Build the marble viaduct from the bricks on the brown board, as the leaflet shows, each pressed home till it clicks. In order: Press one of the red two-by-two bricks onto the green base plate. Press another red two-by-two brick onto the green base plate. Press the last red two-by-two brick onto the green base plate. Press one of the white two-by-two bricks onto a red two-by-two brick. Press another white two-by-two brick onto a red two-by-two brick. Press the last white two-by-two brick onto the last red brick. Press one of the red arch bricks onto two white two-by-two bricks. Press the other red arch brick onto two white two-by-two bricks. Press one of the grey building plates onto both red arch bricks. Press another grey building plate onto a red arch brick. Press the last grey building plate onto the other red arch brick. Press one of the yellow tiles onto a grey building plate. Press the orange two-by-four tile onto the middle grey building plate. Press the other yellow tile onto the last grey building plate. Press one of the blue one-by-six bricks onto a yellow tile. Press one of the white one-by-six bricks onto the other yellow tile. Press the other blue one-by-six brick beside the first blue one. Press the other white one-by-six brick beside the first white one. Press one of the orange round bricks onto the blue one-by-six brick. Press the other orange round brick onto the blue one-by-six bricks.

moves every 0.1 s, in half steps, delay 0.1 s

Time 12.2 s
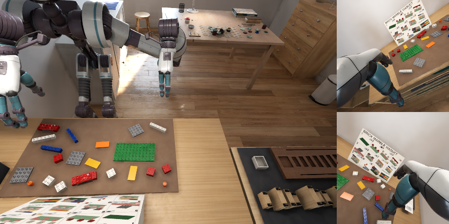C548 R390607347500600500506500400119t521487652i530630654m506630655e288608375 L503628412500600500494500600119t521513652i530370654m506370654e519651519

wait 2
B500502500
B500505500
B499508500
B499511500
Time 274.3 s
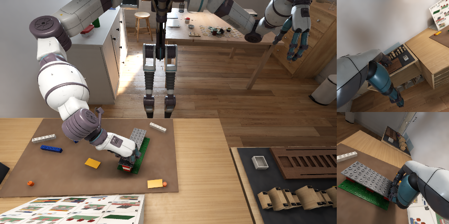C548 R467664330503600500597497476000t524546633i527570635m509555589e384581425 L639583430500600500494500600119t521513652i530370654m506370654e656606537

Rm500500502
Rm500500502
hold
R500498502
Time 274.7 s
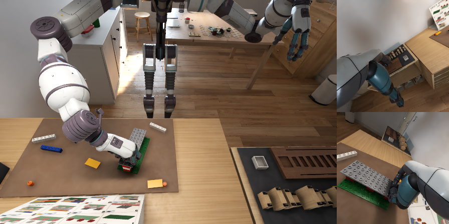C548 R467665329503600500597497477000t524545633i527571636m509555593e385581425 L639583430500600500494500600119t521513652i530370654m506370654e656606537

R500496502
R500494500
R500492500
R500494500
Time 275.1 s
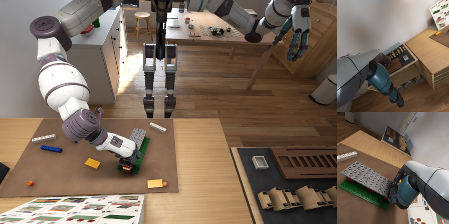C548 R467664330503600500597497477000t524545633i527571636m509555593e384581425 L639583430500600500494500600119t521513652i530370654m506370654e656606537

hold
hold
hold
R505488495500506500500t500499500i500501500
R513476490500516498500t500496500i500504500
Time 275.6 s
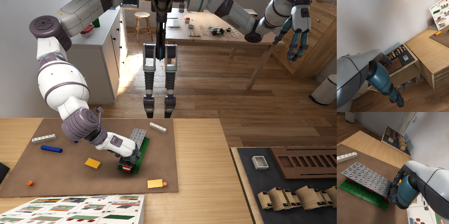C548 R467663330503600500597497476000t524545633i527571636m509555593e384580425 L639583430500600500494500600119t521513652i530370654m506370654e656606537

R528476482500532498500t500492500i499508500
R541490476500546500500t500490501i499510500e502466488
R547498474498552500500t500489501i499511500e512452480
R545500474498550498500i499507500e519444477
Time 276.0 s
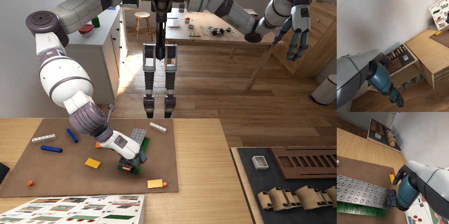C548 R474659325503600499587497452011t524537633i526580636m509555593e384576424 L639583430500600500494500600119t521513652i530370654m506370654e656606537

R543500474498548498500t500496500
R539508475498546500500e533470478
R539512477498544500500e532504484
R541518473496546501500e533540490
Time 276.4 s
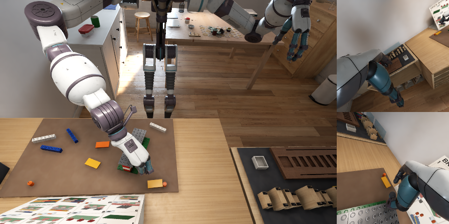C548 R483660320503600498566497425019t524531634i525585636m509555593e390566419 L639583430500600500494500600119t521513652i530370654m506370654e656606537

R546530470496554499500e547566490
R548544468496558499500e561568488
R544548468496552501500
R539552475496542502500
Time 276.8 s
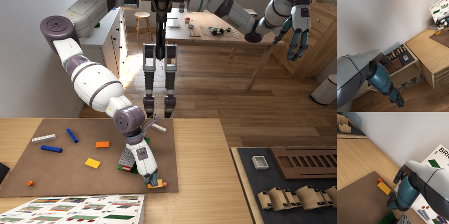C548 R492667314503600496532495405019t524531634i525586636m509555593e400577416 L639583430500600500494500600119t521513652i530370654m506370654e656606537

R528544482496532502500
R517534490496522502500
R505522495
R502514500
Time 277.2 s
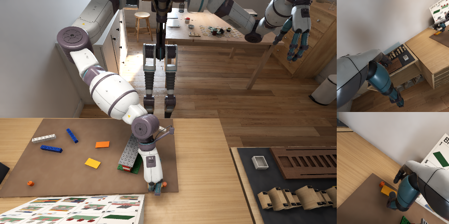C548 R497675310501600495512495401019t524531634i525586636m509555593e412585414 L639583430500600500494500600119t521513652i530370654m506370654e656606537

hold
R500504500
hold
hold
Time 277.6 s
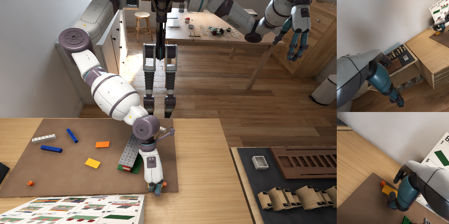C548 R497676310501600494512494401019t524531634i525586636m509555593e413586414 L639583430500600500494500600119t521513652i530370654m506370654e656606537

hold
hold
R502514500
R504530499500502500500
R504534499
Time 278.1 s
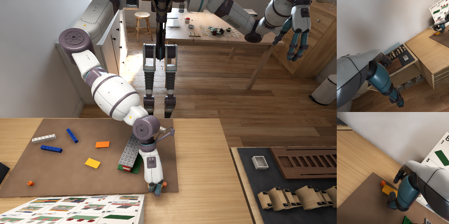C548 R497677310501600494512494401019t524531634i525586636m509555593e414587414 L639583430500600500494500600119t521513652i530370654m506370654e656606537

R502524500e510508501
R500512500e504500499
hold
hold
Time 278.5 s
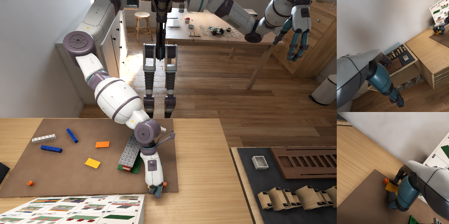C548 R498682310501600494511494401019t524531634i525586636m509555593e416589414 L639583430500600500494500600119t521513652i530370654m506370654e656606537

hold
hold
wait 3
Rt500504500i500496500
Rt500505500i501495500
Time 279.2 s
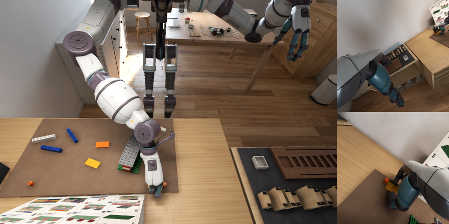C548 R498683310501600494511494401019t524531634i525586636m509555593e416590414 L639583430500600500494500600119t521513652i530370654m506370654e656606537

Ri501495500
Ri501495500
Rt500498499i500499499
Rt500499499i500498499m500500498
